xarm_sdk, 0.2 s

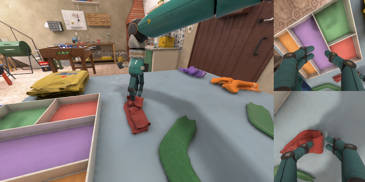R 543 -105 31, -12 8 -99, 83 -54 -14, 34, tips 0 -26 146, 12 25 147, -12 25 147. L 420 241 143, 0 0 -100, 87 -50 0, 27, tips 0 23 146, 12 -22 147, -12 -22 147. Base. Head -14 29. Camera 196 -23 243, 85 -22 -48, -25 -97 0
right.set_servo_cartesian([543.0, -105.1, 30.7, -171.8, -0.4, 57.0])
right.set_gripper_position(229)
right.move_thumb(0.0, -26.0, 145.5)
right.move_index(11.5, 25.1, 146.9)
right.move_middle(-11.5, 25.0, 146.8)
left.set_servo_cartesian([419.8, 240.7, 143.4, -180.0, 0.1, 60.1])
left.set_gripper_position(185)
left.move_thumb(0.0, 22.8, 145.5)
left.move_index(11.5, -21.8, 146.5)
left.move_middle(-11.5, -21.8, 146.6)
base.move(0.0, 0.0, 0.0)
head.move(-14.4, 28.6)

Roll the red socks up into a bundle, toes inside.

right.set_servo_cartesian([543.0, -105.1, 26.7, -171.9, -0.4, 57.0])
right.set_gripper_position(227)
right.move_thumb(0.0, -26.1, 145.5)
right.move_index(11.5, 25.2, 146.8)
right.move_middle(-11.5, 25.1, 146.8)
left.set_servo_cartesian([419.7, 240.7, 142.9, -179.9, 0.2, 60.1])
left.move_thumb(0.0, 22.9, 145.5)
left.move_index(11.5, -21.9, 146.5)
left.move_middle(-11.5, -21.6, 146.5)
base.move(0.0, -0.1, 0.0)
